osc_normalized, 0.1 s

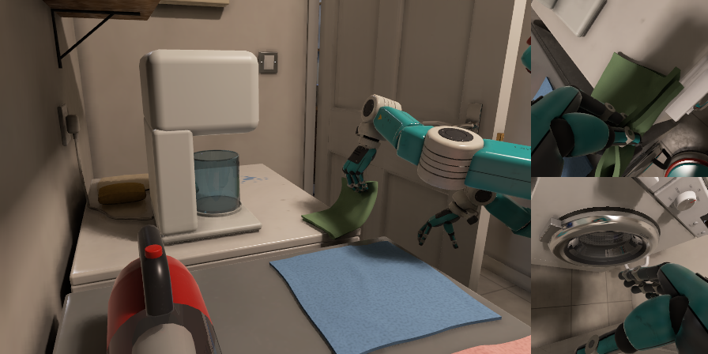R 261 -144 752, -7 0 -100, 100 0 -7, 63, tips 10 -8 81, 14 69 82, 3 70 83, -8 70 80, -19 69 68. L 434 21 924, -19 -28 -94, -66 -67 33, 1, tips 9 -23 84, 13 -35 83, 3 -34 84, -8 -28 80, -18 -30 72. Camera 293 816 1169, 40 -88 -27, -91 -41 0

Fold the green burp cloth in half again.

[0.000, 0.002, 0.000, 0.000, 0.000, 0.000, -1.00, 0.000, 0.000, 0.000, 0.000, 0.000, 0.000, 0.000, 0.000, 0.000, 0.000, 0.000, 0.000, 0.000, 0.000, 0.000, 0.024, 0.018, 0.002, -0.058, 0.047, 0.007, 1.00, 0.000, 0.000, 0.000, 0.000, 0.000, 0.000, 0.000, 0.000, 0.000, 0.000, 0.000, 0.000, 0.000, 0.000, 0.000]
